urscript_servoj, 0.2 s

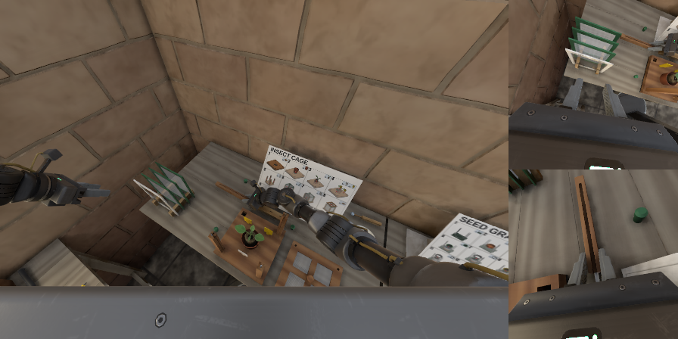R joints 30 2 -49 49 -28 -17 16, 562 45 19, 36 61 -71, 86 -51 0, 21. L joints 109 97 -111 123 -59 -3 90, 408 497 360, 46 -21 -86, -42 -91 0, 38. Torso joints 941. Base. Head 0 52. Camera 126 1 830, 62 0 -79, 0 -100 0
servoj([0.5281, 0.0393, -0.8487, 0.8524, -0.4958, -0.2884, 0.2806]) # right
rq_move(205) # right
servoj([1.8991, 1.6889, -1.9331, 2.1519, -1.0311, -0.0609, 1.5721]) # left
rq_move(166) # left
set_torso([0.941])
set_base([0.000, 0.000, 0.0000])
set_head([0.0008, 0.9062])

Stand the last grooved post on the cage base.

servoj([0.5207, 0.0768, -0.8409, 0.9987, -0.5367, -0.3827, 0.3193]) # right
rq_move(236) # right
servoj([1.8993, 1.6894, -1.9326, 2.1531, -1.0316, -0.0613, 1.5726]) # left
set_base([0.000, 0.000, 0.0005])
